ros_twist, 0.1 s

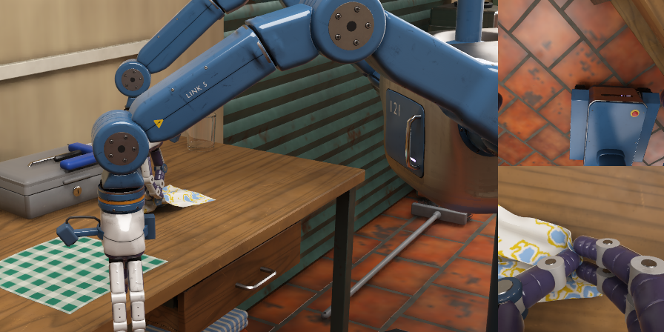R 562 -315 49, -15 10 -98, 55 83 0, 0, tips 0 -9 145, 12 2 146, -12 2 146. L 660 225 70, 0 0 -100, 0 -100 0, 126, tips 0 75 145, 12 -74 147, -12 -74 147. Camera 717 1200 567, -21 -93 -29, -98 22 1

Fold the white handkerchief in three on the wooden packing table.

right_twist: {linear: {x: 0.051, y: -0.041, z: 0.005}, angular: {x: -0.01, y: 0.10, z: -0.30}}
right_gripper: {position: 0.000}
right_thumb: {thumb_x: 0.000, thumb_y: 0.000, thumb_z: 0.000}
right_index: {index_x: 0.000, index_y: 0.000, index_z: 0.000}
right_middle: {middle_x: 0.000, middle_y: 0.000, middle_z: 0.000}
left_twist: {linear: {x: 0.000, y: 0.000, z: 0.000}, angular: {x: 0.00, y: 0.00, z: 0.00}}
left_gripper: {position: 0.126}
left_thumb: {thumb_x: 0.000, thumb_y: 0.000, thumb_z: 0.000}
left_index: {index_x: 0.000, index_y: 0.000, index_z: 0.000}
left_middle: {middle_x: 0.000, middle_y: 0.000, middle_z: 0.000}
